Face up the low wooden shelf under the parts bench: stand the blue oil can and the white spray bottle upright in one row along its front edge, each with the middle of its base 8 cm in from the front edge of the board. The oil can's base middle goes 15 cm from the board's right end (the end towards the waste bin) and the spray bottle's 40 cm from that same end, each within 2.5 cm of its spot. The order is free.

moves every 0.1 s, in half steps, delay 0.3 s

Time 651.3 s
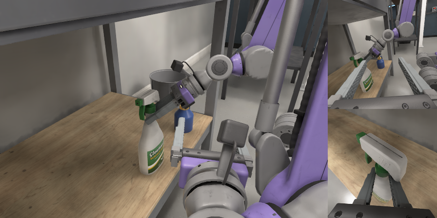C529 R485587392419557489486500599030e584470402 L518556337513507599599505487080e542471299

hold
hold
hold
hold
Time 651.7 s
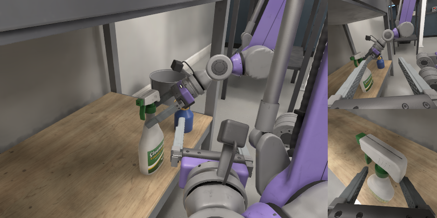C529 R485587392419557489486500599070e584470402 L518556337513507599599505487080e542471299

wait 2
R501498498
R512492500
R522484502
R530478505
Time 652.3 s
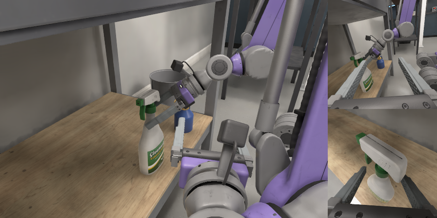C529 R485587392419557489486500599080e584470402 L518556337513507599599505487080e542471299

R539474506
R552464507
R561456508
R564454508
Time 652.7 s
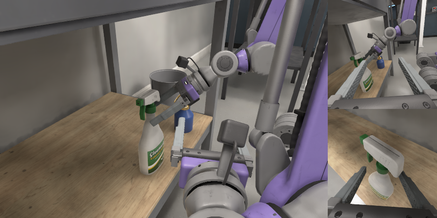C529 R490583392419557489486500599080e586466402 L518556337513507599599505487080e542471299

R561458508
R545468508
R528480504
R513490501
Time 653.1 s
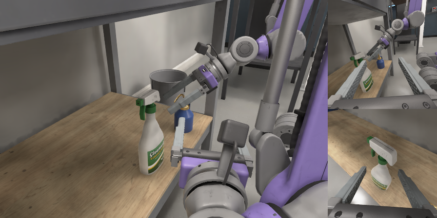C529 R502574394419557489486500599080e593456404 L518556337513507599599505487080e542471299

R504496500
hold
hold
hold
